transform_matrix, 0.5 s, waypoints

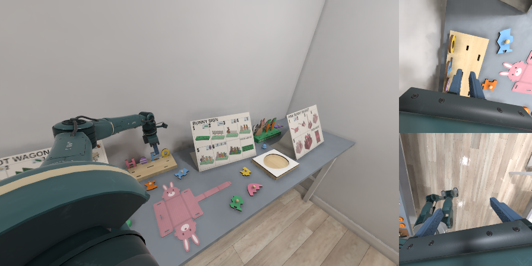R 275 -395 418, 0 0 -100, 0 -100 0, 110. L 393 648 121, 8 -3 -100, -37 -93 0, 18. Base. Head 41 30. Camera 97 60 591, 65 57 -50, 66 -75 0
right matrix: 1.000 0.000 0.000 0.275 0.000 -1.000 0.000 -0.395 0.000 0.000 -1.000 0.418; gripper: 0.110
left matrix: 0.928 -0.365 0.076 0.393 -0.364 -0.931 -0.028 0.648 0.081 -0.002 -0.997 0.121; gripper: 0.018
base: 0.000 0.000 0.000
head: 0.722 0.521

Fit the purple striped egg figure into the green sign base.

right matrix: 1.000 0.000 0.000 0.274 0.000 -1.000 0.000 -0.395 0.000 0.000 -1.000 0.418
base: 0.003 -0.010 0.017
head: 0.719 0.521
